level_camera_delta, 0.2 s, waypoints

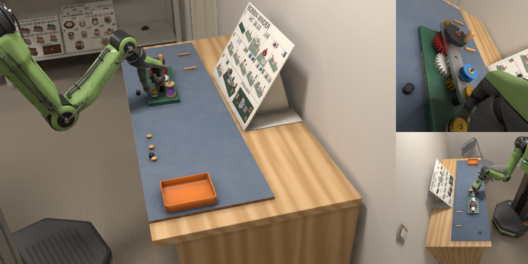R -200 718 1362, 9 99 -13, 55 6 83, 16, tips 14 25 124, 15 68 125, 6 44 73, -10 40 65. Base. Camera 780, -4 55 83, 100 6 0

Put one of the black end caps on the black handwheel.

R500489500502503501501t501499500i500501500m500500501r500500501
